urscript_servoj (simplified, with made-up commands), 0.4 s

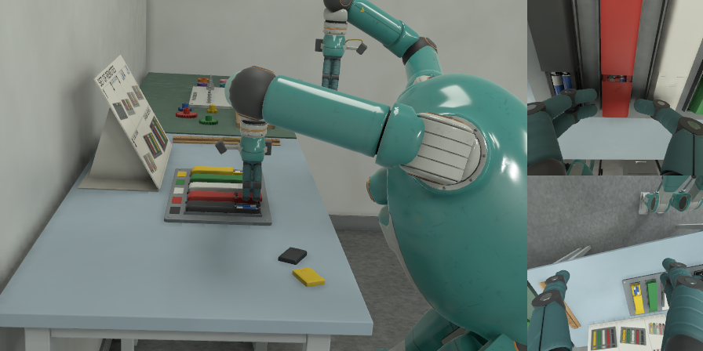R joints -40 94 104 121 -60 115 126, 283 -421 230, 0 0 -100, 0 100 0, 126, tips 0 -75 146, 12 74 147, -12 74 147. L joints 131 20 -90 83 -77 76 8, 439 -139 24, 0 -2 -100, 17 -99 2, 46, tips 0 33 130, 12 -31 131, -12 -31 131. Torso joints 357. Base. Camera 254 1369 537, 10 -95 -29, -99 -12 6
right: servoj([-0.6973, 1.6385, 1.8140, 2.1052, -1.0528, 2.0018, 2.2057])
right: rq_move(0)
right: set_thumb([0.000, -0.075, 0.146])
right: set_index([0.012, 0.074, 0.147])
right: set_middle([-0.012, 0.074, 0.147])
left: servoj([2.2782, 0.3493, -1.5629, 1.4462, -1.3437, 1.3301, 0.1456])
left: rq_move(162)
left: set_thumb([0.000, 0.033, 0.130])
left: set_index([0.012, -0.031, 0.131])
left: set_middle([-0.012, -0.031, 0.131])
set_torso([0.357])
set_base([0.000, 0.000, 0.0000])

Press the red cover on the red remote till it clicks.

right: servoj([-0.6972, 1.6377, 1.8139, 2.1054, -1.0528, 2.0020, 2.2051])
left: servoj([2.2882, 0.3357, -1.5595, 1.4862, -1.3415, 1.3295, 0.1992])
left: rq_move(159)
left: set_thumb([0.000, 0.032, 0.130])
left: set_index([0.012, -0.032, 0.131])
left: set_middle([-0.012, -0.032, 0.131])
